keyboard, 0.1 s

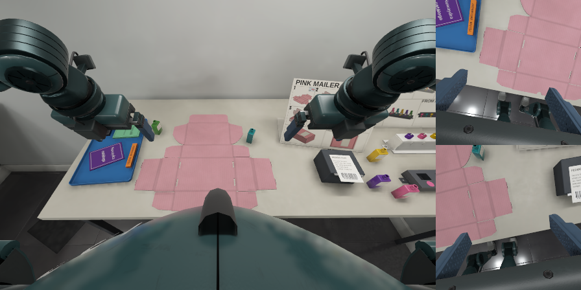R 224 285 268, 0 95 31, 100 0 0, 110. L -216 285 267, 0 95 31, 100 0 0, 110. Base. Head 0 50. Camera 597, 0 77 64, 100 0 0

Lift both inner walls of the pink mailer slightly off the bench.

B 2 8 0.1
